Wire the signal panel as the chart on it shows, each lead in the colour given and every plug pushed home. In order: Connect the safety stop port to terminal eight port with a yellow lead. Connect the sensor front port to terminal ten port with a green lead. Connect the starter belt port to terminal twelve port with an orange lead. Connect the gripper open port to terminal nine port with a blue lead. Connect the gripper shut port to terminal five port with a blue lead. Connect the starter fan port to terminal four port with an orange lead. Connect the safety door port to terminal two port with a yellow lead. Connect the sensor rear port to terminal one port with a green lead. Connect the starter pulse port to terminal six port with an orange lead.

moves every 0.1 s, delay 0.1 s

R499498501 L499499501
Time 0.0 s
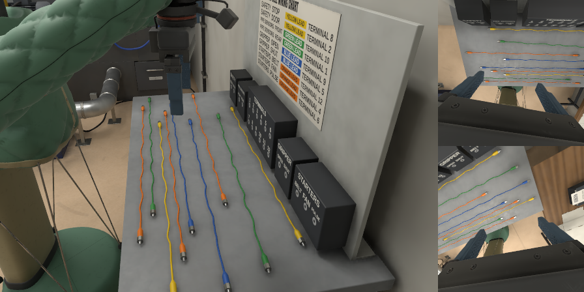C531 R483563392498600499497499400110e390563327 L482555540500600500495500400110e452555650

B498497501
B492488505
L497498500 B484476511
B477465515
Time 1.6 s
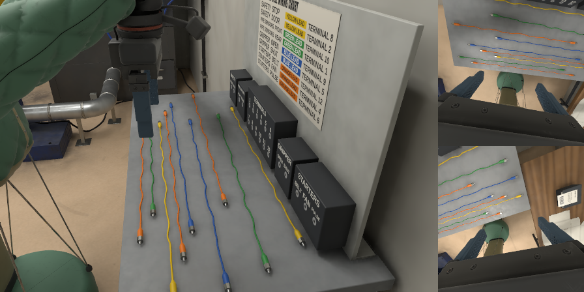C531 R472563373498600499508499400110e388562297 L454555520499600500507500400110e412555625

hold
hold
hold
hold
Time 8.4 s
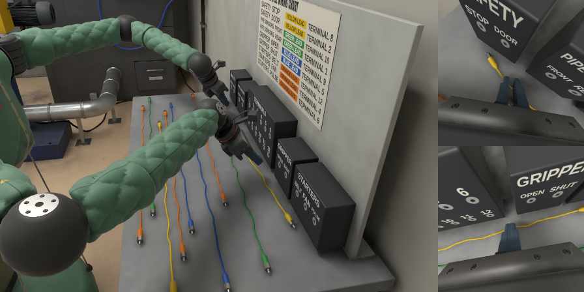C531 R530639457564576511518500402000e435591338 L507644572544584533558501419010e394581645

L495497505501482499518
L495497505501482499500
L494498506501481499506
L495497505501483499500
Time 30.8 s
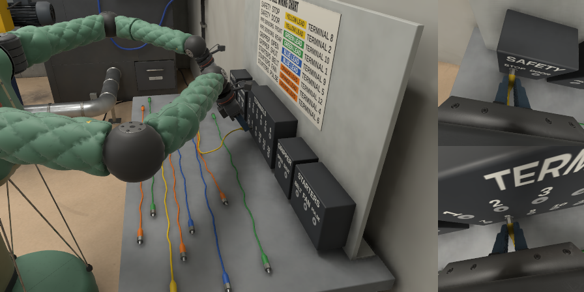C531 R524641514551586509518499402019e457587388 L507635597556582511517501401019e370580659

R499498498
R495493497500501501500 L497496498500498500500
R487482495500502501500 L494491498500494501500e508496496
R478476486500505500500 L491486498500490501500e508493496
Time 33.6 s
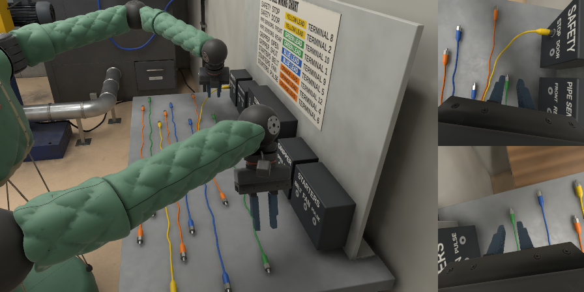C531 R526635381506591460401500485026e424585323 L496631561497590543600501506026e409565630

R499519487 L499508495499493500500e510509491
R498510495 L498504498499496500500e508508493
R498503499
L499499501
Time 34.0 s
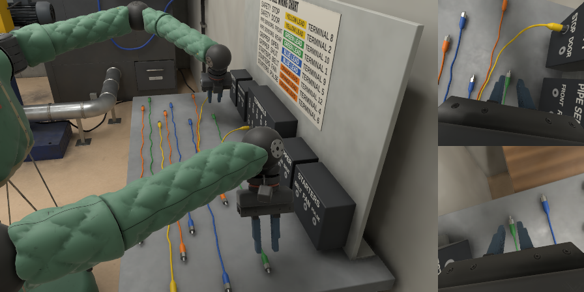C531 R526642376505591460401500487026e421588321 L496635559492590542599501516026e412565627

hold
hold
hold
hold
hold
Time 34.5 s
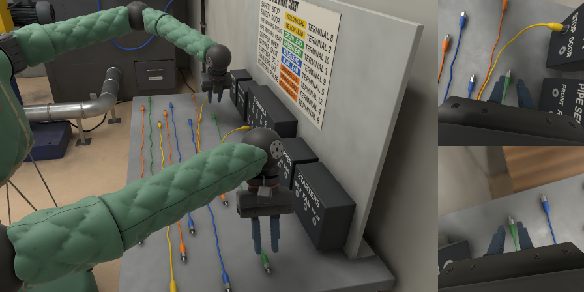C531 R526643375505591460401500487026e421588321 L497635559492591542599501516026e412565627

hold
hold
R500498503 L499499502
hold
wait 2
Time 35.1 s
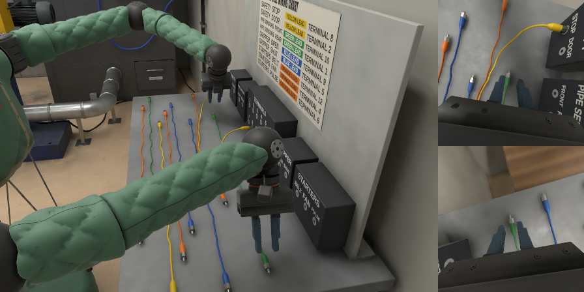C531 R526643376505591460401500487026e422588321 L497635559492591542599501516026e412565627

R499505502499501500500 L497509499
R500511504499502500500 L496519498499499499500
R500514504 L497526499
R499513502500501500500 L499526500500499500500
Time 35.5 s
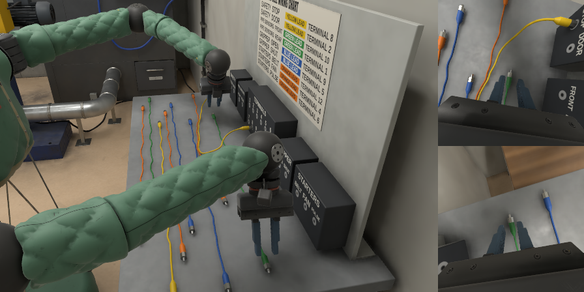C531 R527646377504591459401499489026e422589322 L496640559493591541599500517026e412567627

R498512500 L498523500
R498509500 L498518500
R498506500 L498514501
R499504500 L499509501
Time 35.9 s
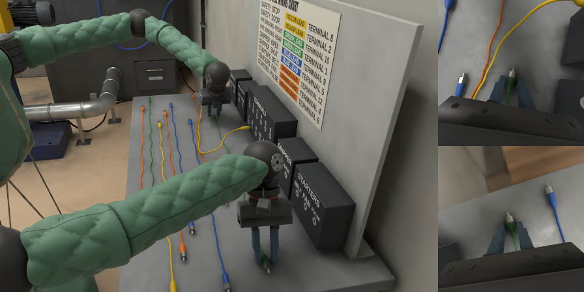C531 R526652377504591459401499489026e423592322 L496650558492591541598500517026e413572627

R499502501 L499504501
hold
hold
R499501501500500500475 L499499500500500500474
hold
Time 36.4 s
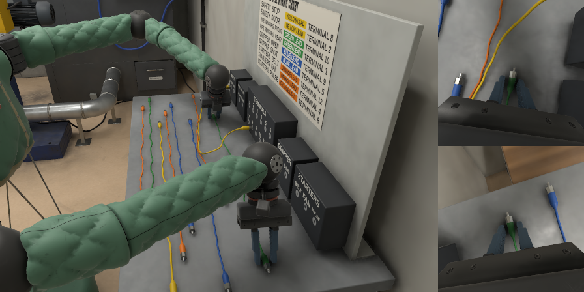C531 R526652377504591459401499489025e423592322 L496652559492591541598500517026e414574626

hold
hold
hold
hold
hold
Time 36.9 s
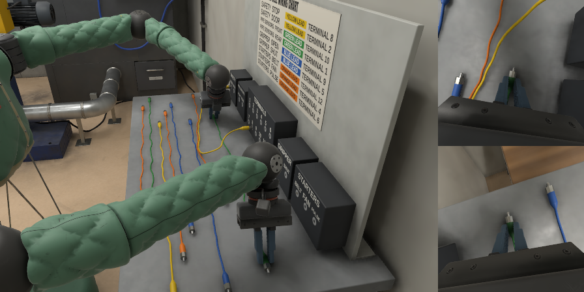C531 R526652377504591458401499489013e423592323 L496652558492591541598501517013e414574626

hold
R499489504501495500500 L499496501500504500500
R499475509501490500500 L500493500500509500500
R497460513500485500500 L499489499500513500500
R495456518500483500500 L498486498500516499500
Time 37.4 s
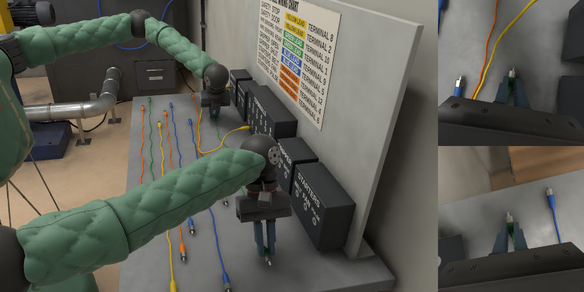C531 R526646379508591460402499479013e422590322 L496651558496591542600501509013e413573627

R494463525500482500500 L499485498500517499500
R495474533500482500500 L500487497500516500500
R498486542499482500500 L501489497500516500500e501493498
R499495549499481500500 L501488496501517500500
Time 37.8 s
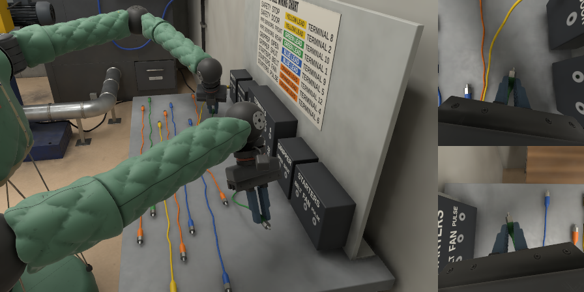C531 R524632391519591463411500454013e422584321 L496646557506591542599500484013e411570629

R497498551500481500500 L501487497500517500500
R495498551501481499500 L500488497500517500500
R494498550500482499500 L499487498500517499500
R494499550500482500500 L499486497500517499500
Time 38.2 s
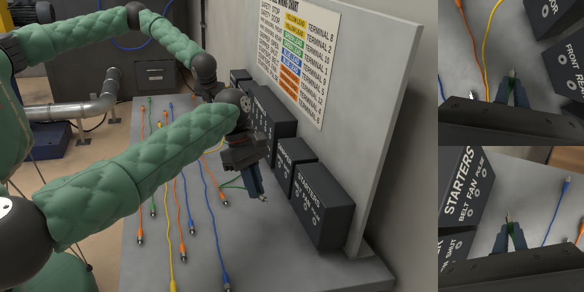C531 R523632412529591469427500431013e428584328 L496641555517590539592500460013e409566631

R495499549500482500500 L499487497500516500500
R497499549500481500500 L499488497501516500500
R496499550500481500500 L499487496501517500500
R494499550500482500500e517500525 L500487497500517500500e499500500
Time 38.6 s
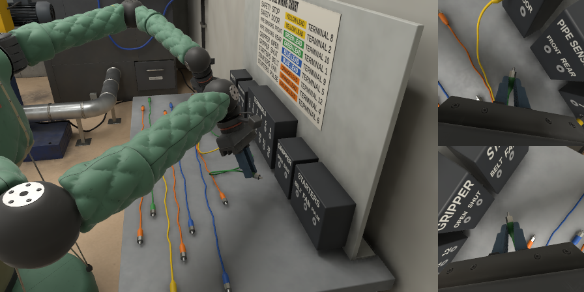C531 R522632434536591478449499414013e434584336 L496636554527590535579500439013e405564634

R493498550500481499500 L501489499500517500500e495498504
R494497551501481499500 L503492502500517499500e493499506
R496498550501481500500 L505495505500517499500
R497498548500482500500 L507497507500517499500
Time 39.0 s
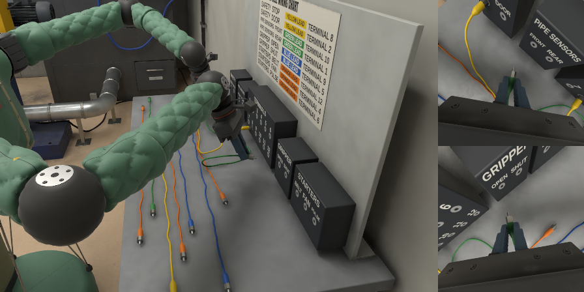C531 R519632455541590488474499403013e440584345 L497632554535590527561500421013e401562637

R495498550500481500500 L508499508500517499500
R494497550500482500500 L508499508500516500500
R493498550500481499500 L509500506500517500500
R494501545501483499500 L510502503500516499500
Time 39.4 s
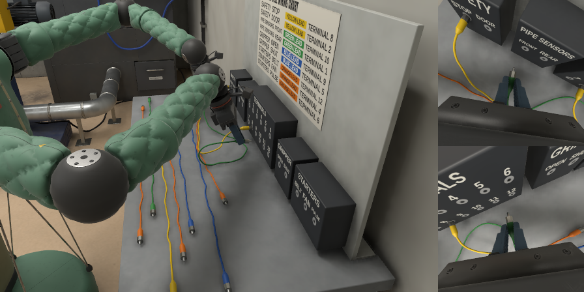C531 R517632477542591499502499400013e446584357 L501632558541590518539500408013e396563642

R500512534501488500500 L510504499500514499500
R507521523500493500500 L510504495500512499500
R507521514 L508503494500508500500
R504514508 L506501496500505500500
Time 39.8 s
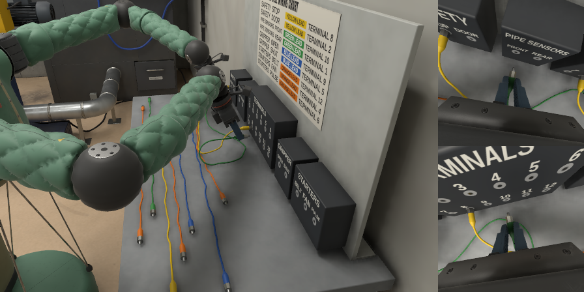C531 R518638491542591506518498402013e450586367 L505635558544589509520500402013e394566643

R501506503
L499497499500501499500
hold
hold
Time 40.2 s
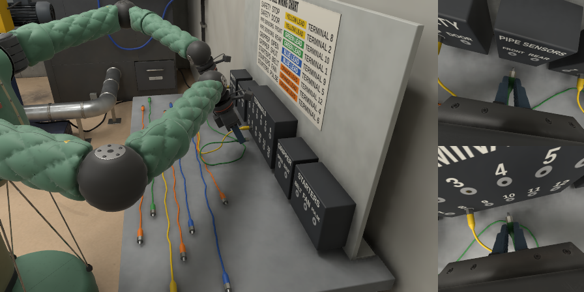C531 R519641492542590506518499402013e451588369 L506635557545589508517500402013e394566643

L499499499
hold
hold
hold
hold
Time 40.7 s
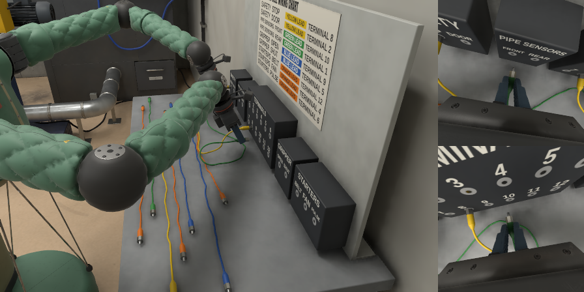C531 R519641492542590506517499402013e451589369 L506635557545589508517500402013e394566643

hold
R499498499
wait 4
R499499497 L499498497
hold
hold
hold
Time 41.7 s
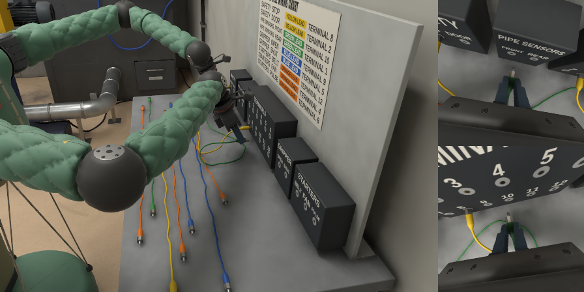C531 R519641492542590506517499402013e451589369 L506635557545589508517500402013e395566643

R506498496501500499500 L505498505501501502500
R513498494 L511498510501501503500e509500493
R514499495501500499500 L512499508500501502500e509501493
R511500499 L511499504e509501493
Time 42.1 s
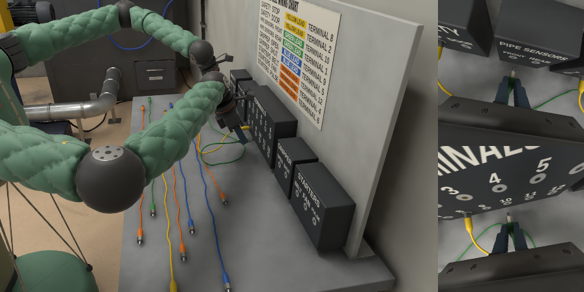C531 R522641491543590507517499402013e451589368 L509635559543590508516501401013e395566642

R509499501 L510498502
R508498501 L509497500
R509498501 L510498501
R510499501 L511498500
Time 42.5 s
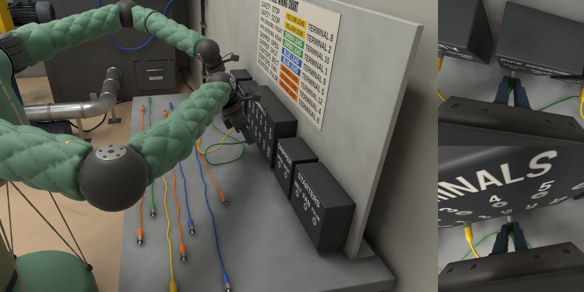C531 R526641491543590507518499402013e452589370 L513635561542590508516501401013e397565641

R509499501 L509498500
R505499500
R501499500 L502498498
R497499499 L499497498
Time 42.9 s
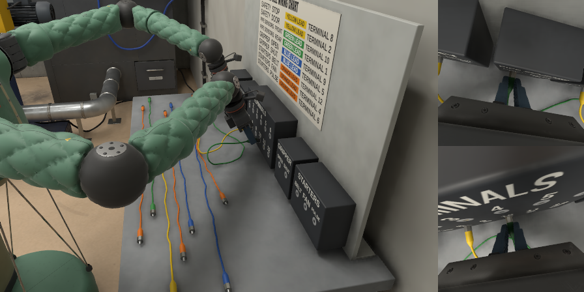C531 R528641492542590507517499402013e452589372 L515635561541591508516501401013e399565640

L498497498
hold
hold
R497499499500500500514 L499497498500500500514
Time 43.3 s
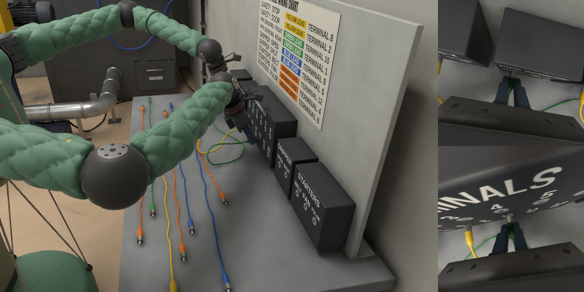C531 R528641492544590507517499402013e452589371 L515635561542590508516501401013e398565640

hold
hold
R499498499
R496492499501502500500 L494492498500498499500
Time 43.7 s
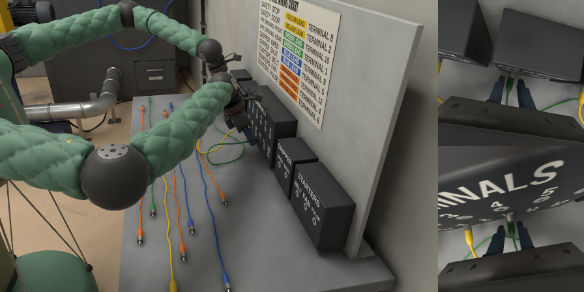C531 R528642491544590507517499402027e452589370 L515635561542591508516501401027e398565640

R489482497500507500500 L487482497500494500500
R483477492500512500500 L480477499500490500500
R481479486500515500503 L475480505500486500503
R482487480500517501500 L473488511500483500500
